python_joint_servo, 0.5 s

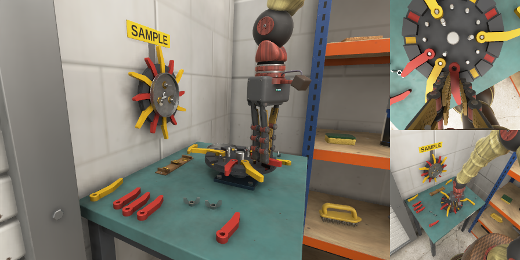R joints 18 14 40 103 0 23 18, 467 -142 101, 0 0 -100, -57 -82 1, 15. Torso joints 317. Base. Camera 430 372 260, 39 -90 -21, -92 -39 0
arm.servo_j([0.313, 0.236, 0.702, 1.804, -0.009, 0.400, 0.306])
arm.gripper.move(0.015)
torso.move(0.317)
base.move(0.000, 0.000, 0.000)

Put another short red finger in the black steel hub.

arm.servo_j([0.314, 0.250, 0.710, 1.797, -0.009, 0.384, 0.306])
arm.gripper.move(0.010)
